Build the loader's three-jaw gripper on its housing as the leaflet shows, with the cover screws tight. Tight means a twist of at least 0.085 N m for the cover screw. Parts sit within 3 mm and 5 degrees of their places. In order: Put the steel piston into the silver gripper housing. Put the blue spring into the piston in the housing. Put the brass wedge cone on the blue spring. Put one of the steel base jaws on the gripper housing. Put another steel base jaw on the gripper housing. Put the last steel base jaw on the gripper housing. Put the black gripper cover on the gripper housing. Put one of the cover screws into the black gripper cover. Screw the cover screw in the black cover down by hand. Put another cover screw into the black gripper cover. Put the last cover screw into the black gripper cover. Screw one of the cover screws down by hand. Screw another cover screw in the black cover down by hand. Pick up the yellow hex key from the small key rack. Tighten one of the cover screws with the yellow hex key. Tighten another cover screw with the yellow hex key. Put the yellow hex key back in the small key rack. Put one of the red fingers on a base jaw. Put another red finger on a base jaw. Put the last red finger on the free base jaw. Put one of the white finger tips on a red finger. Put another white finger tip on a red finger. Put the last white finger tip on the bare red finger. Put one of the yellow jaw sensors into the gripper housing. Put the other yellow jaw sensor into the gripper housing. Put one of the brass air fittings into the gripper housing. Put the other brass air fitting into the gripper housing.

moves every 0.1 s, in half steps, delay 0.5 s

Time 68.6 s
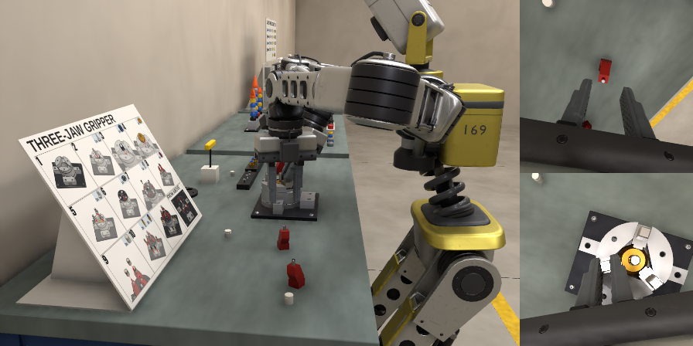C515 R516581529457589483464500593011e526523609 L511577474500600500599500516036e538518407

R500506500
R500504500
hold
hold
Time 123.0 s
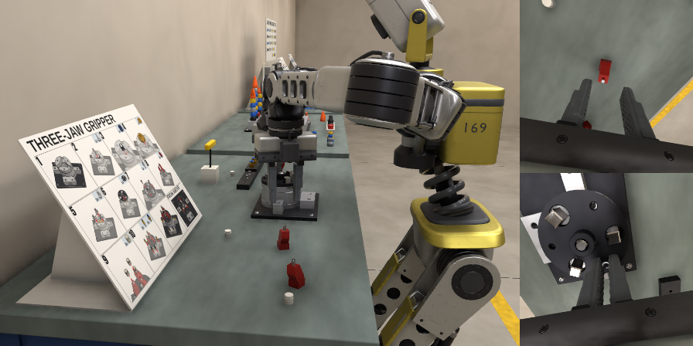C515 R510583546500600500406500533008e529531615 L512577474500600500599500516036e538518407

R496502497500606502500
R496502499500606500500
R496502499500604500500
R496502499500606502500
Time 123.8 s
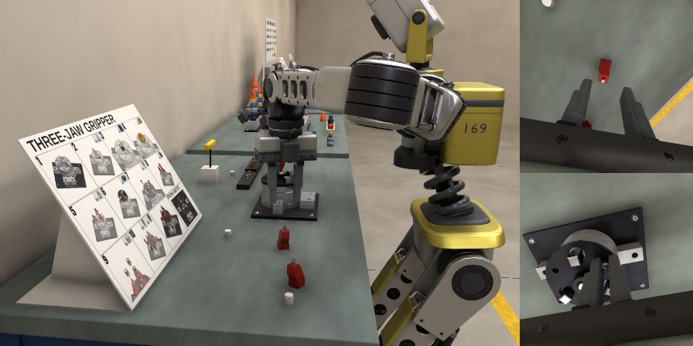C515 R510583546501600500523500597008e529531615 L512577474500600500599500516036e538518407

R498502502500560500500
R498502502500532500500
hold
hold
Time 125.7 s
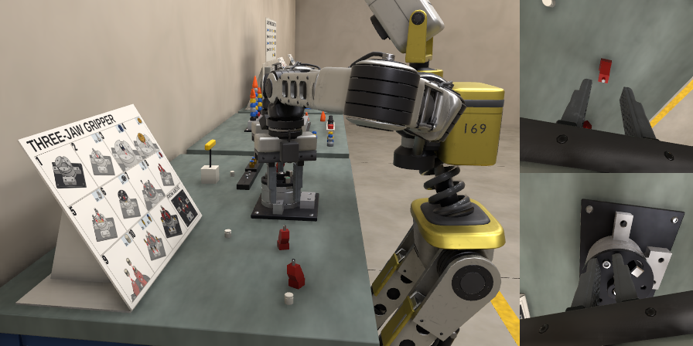C515 R510581546500600500598500521017e529529615 L511577474500600500599500516036e538518407

R495492515500462500503 L499498494
R494498517500462500500 L500498492
R492500519500464500496 L500498492
R492502521500464500500 L502500492
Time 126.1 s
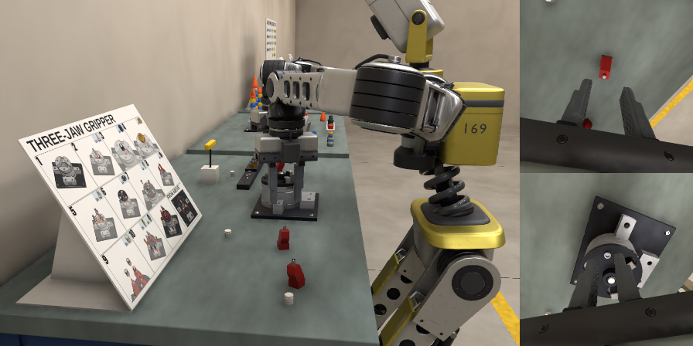C515 R509573547500600500588500548020e530525616 L512576472500600500599500516036e540519406

R491500523500462500500 L502500492
R491502523500462500500 L502500492
R489502522500464500500 L502498492
R491502523500462500500 L504498493
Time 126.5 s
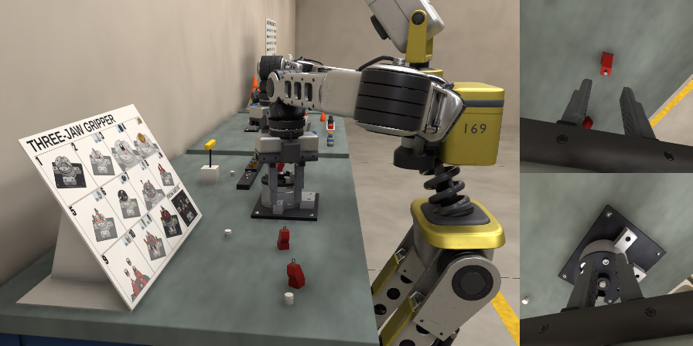C515 R507572551500600500571500571021e531526619 L512576471500600500599500516036e541520405

R491500525502462500500 L504498493
R491500525502462500504 L502498492
R489502522500464500500 L500498492
R489504522500464500500 L499500494
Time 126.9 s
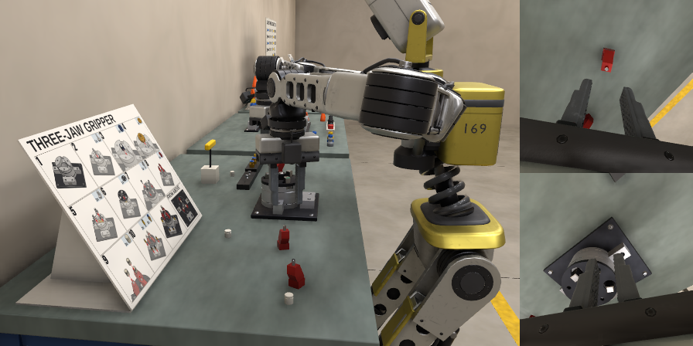C515 R505572556500600500548500588019e533527622 L512576469500600500599500516036e543521403

R491504523500462500500 L501500494
R491504523500462500500 L502498492
R491506523500462500500 L502498492
R491506525500462500503 L502498492
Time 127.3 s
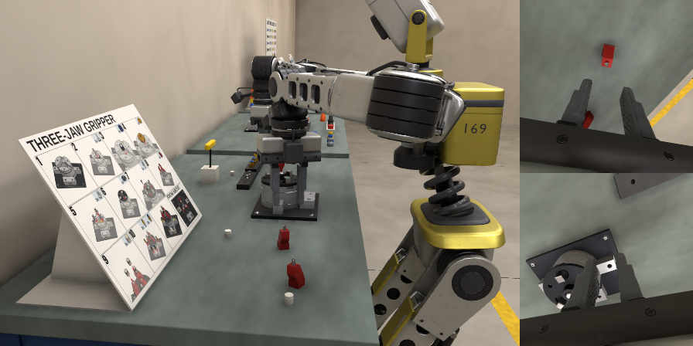C515 R503573561500600500522500598023e535528625 L513575467500600500599500516036e545522402

R489506526500464500500 L502500492
R489508526500464500496 L502498492
R491508527500462500500 L502500492
R491508527500462500500 L499500494
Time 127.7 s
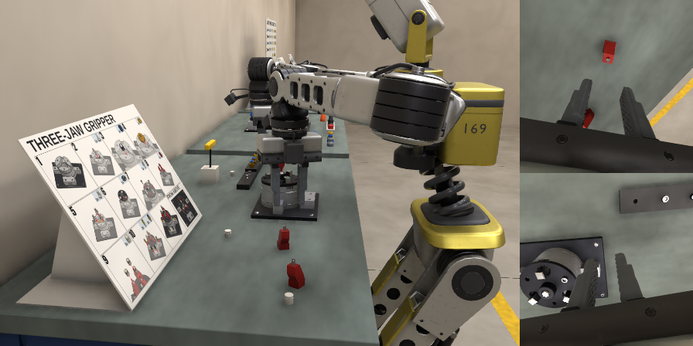C515 R502573565500600500497500600023e537529627 L513575466500600500599500516036e546522402

R489510524500462502500 L501500494
R489512526500462500500 L502498492
R491512527500464500500 L502498492
R490510529500464500500 L502500492
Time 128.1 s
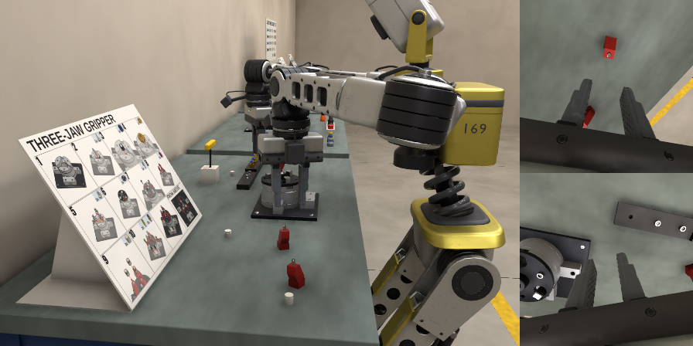C515 R499575572500600500466500594022e540531630 L513575464500600500599500516036e548523401

R488510528500462500504 L502500492
R489510526500462500500 L500498492
R491512527500462500497 L499498494
R491512527500462500500 L499498494
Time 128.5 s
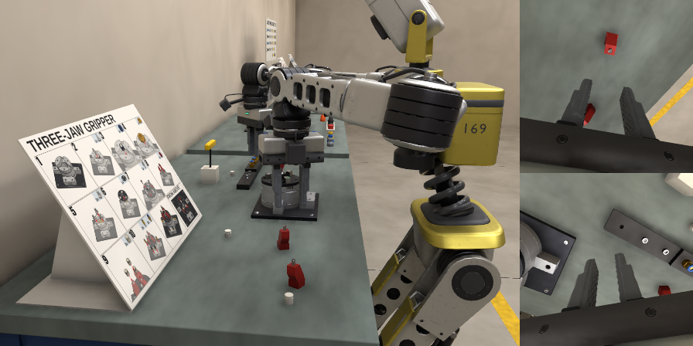C515 R497577577500600500443500582022e542532632 L513575463500600500599500516036e549524400

R491510527500462500500 L501498494
R489508522500464500500 L502500492
R490512520500464500500 L502500492
R492524521500464500500 L502500492
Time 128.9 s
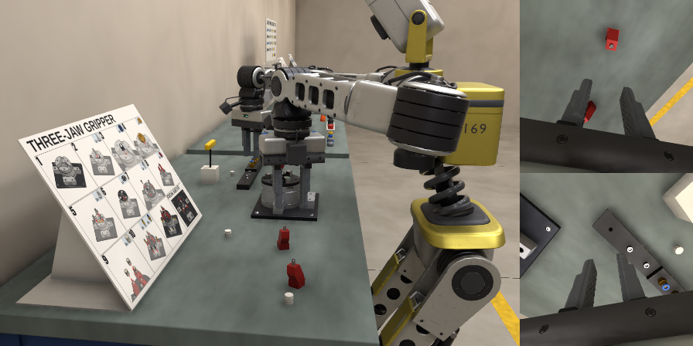C515 R495580583500600500420500560023e545533635 L513574461500600500599500516036e551525399

R493536523500466500500 L502500492
R497544514500474500500e507510506 L501498494
R499542504500482502500 L501498496
R500524500500490502500
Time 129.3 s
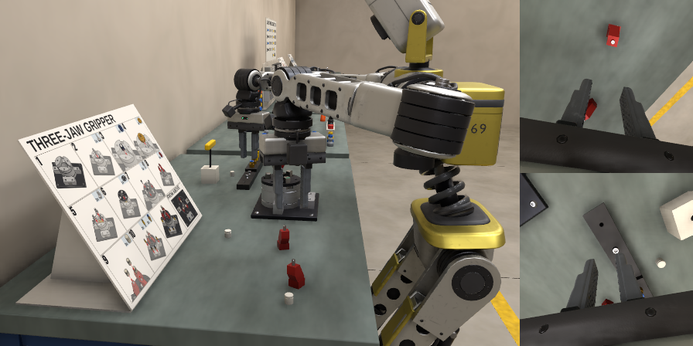C515 R493582588500600500408500539023e546534636 L514574459500600500599500516036e552525399

hold
hold
hold
hold
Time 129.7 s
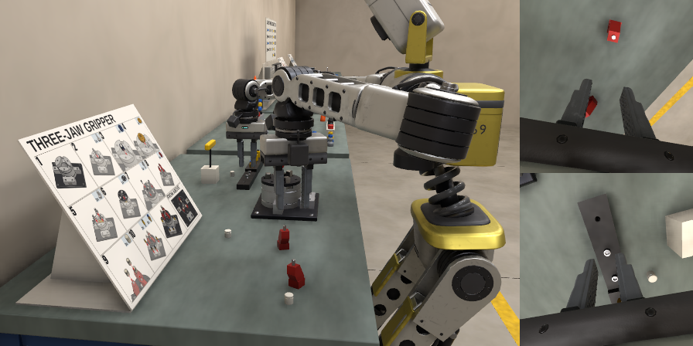C515 R491591592500600500401500517023e548537637 L514574458500600500599500516036e554527398

R498506500500500500503
R498512500500500500497
R498518500
R498520500
R500518500
R500514500
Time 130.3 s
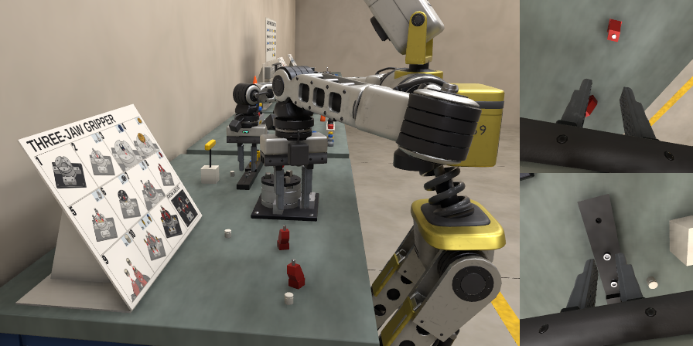C515 R492592592500600500401500515023e548537637 L514574458500600500599500516036e554527398

R500508500
hold
hold
R500500500500500500480
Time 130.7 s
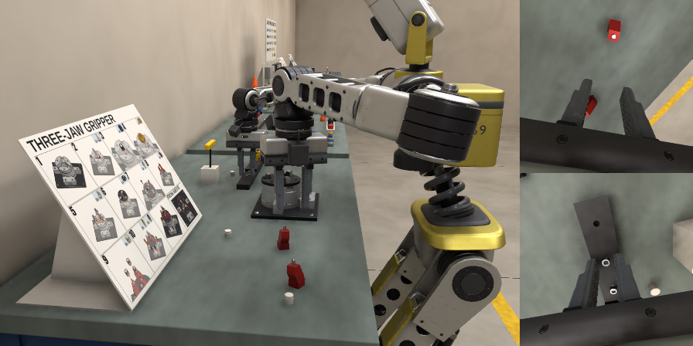C515 R491596591500600500401500515020e548539637 L514574458500600500599500516036e554527398

hold
hold
hold
hold
hold
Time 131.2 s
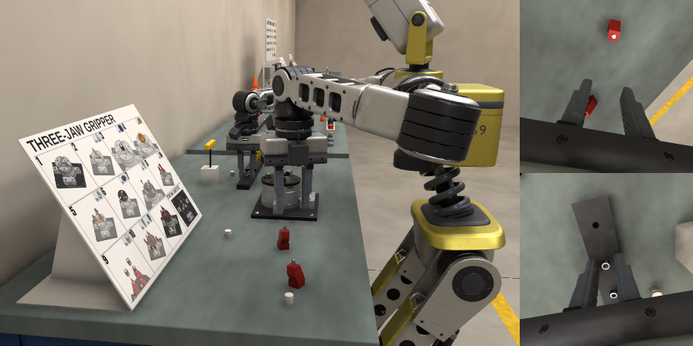C515 R491597592500600500401500515020e548539637 L514574458500600500599500516036e554527398

R500482500
R500462500
R501446494500492500500
R502440488500482498500
R503444484500472500500
R506450483500466500500
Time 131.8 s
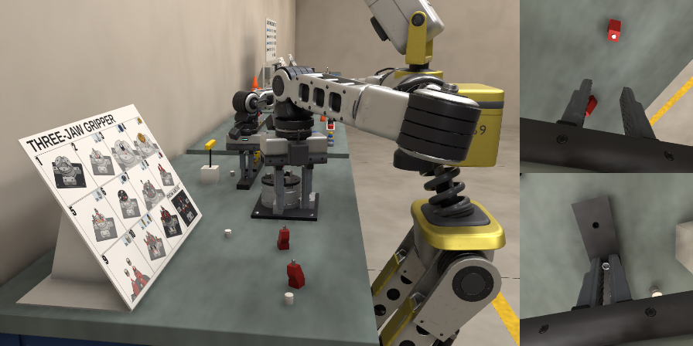C515 R491597592500600500401500515009e548540637 L514574458500600500599500516036e554527398

R504452478500464500500
R506454473500464500500
R506466471500462500500
R508478471500462500500
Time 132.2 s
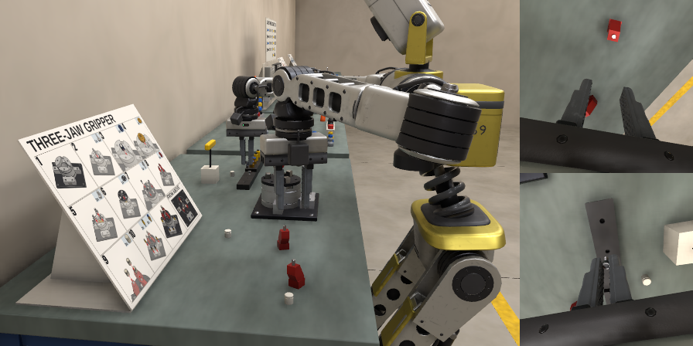C515 R491585590500600500400500506009e547536636 L514574458500600500599500516036e554527398

R507488475500464500500
R507494477500464498500
R507496475500462498500
R507498473500462500500
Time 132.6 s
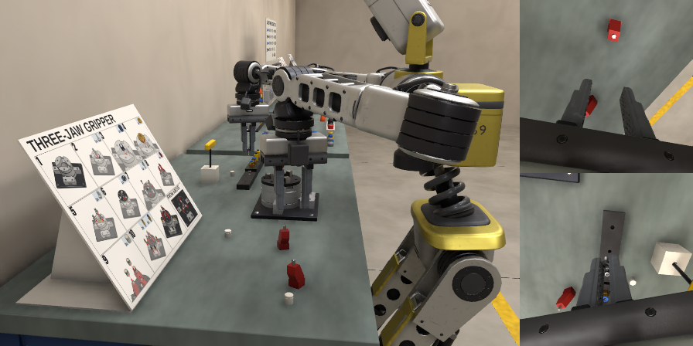C515 R493575585500600500402500479009e545531635 L514574458500600500599500516036e554527398

R508500471500464500500
R508500471500464500500e488494487
R506500471500462500500e488492487
R506500471500462500500
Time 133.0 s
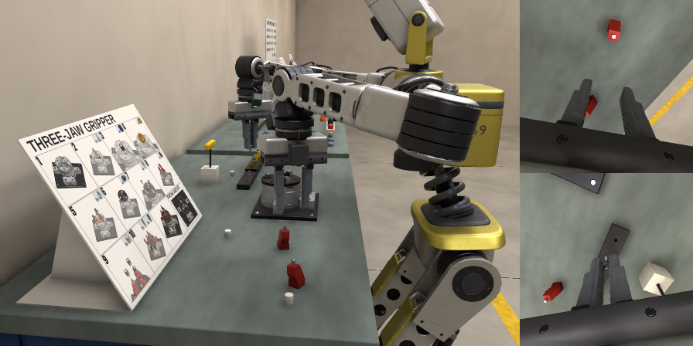C515 R494573579501600500414500449009e541530632 L514574458500600500599500516036e554527398

R506500469500464500500
R506500469500464500500
R508500469500464500500
R508500469498462500500
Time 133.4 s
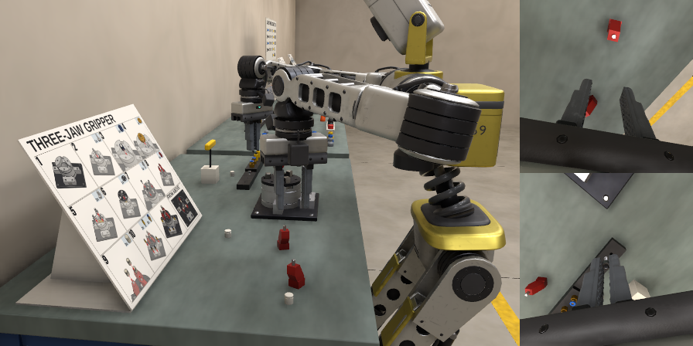C515 R496572573500600500429500430009e539530630 L514574458500600500599500516036e554527398

R508500471498462500500
R506500469500464500500
R506500469500464500500
R508500469500464500500
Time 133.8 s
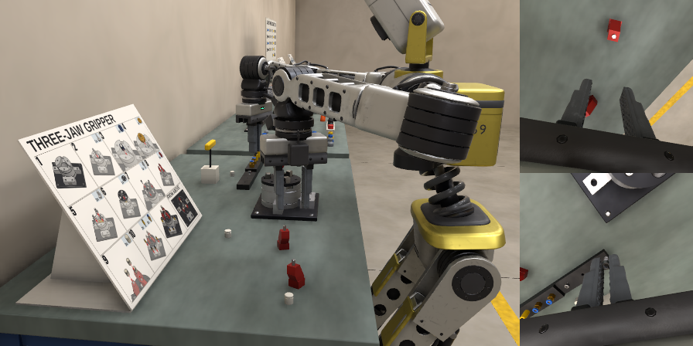C515 R497572566500600500451501413009e536529626 L514574458500600500599500516036e554527398

R510500471500464500500
R508500471500462500500
R508498471500462500500
R508498469500464500500
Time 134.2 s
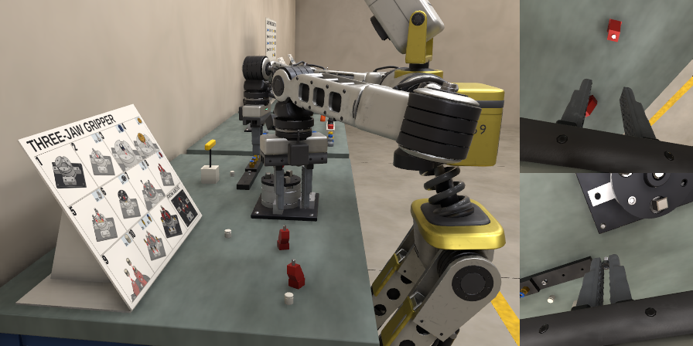C515 R499572559500600500481500402009e533530621 L514574458500600500599500516036e554527398

R508500469500464500500
R508500471500462500500
R508500471498462500500
R508500469498464500500
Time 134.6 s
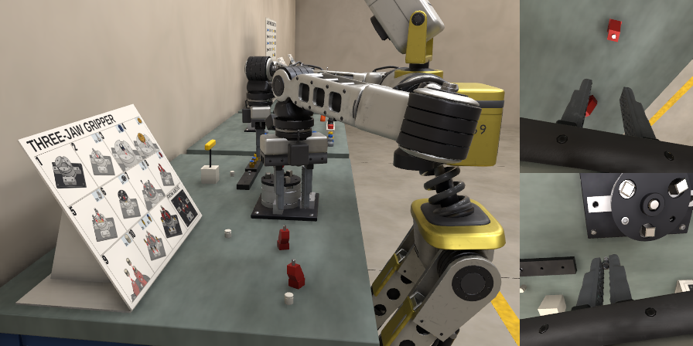C515 R501572553500600500506500400009e531530618 L514574458500600500599500516036e554527398

R508500469500464500500
R506498469500464500500
R506500471500462500500
R507502475500462500500
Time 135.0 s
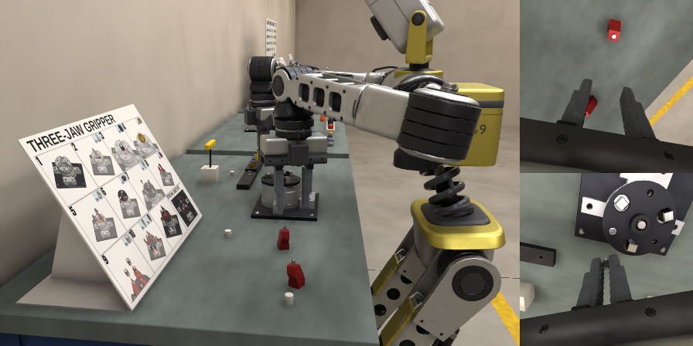C515 R503572546500600500537500407009e527530613 L514574458500600500599500516036e554527398

R506502479500464502500
R506504481500464502500
R507514473500464500500
R509526465500466500500
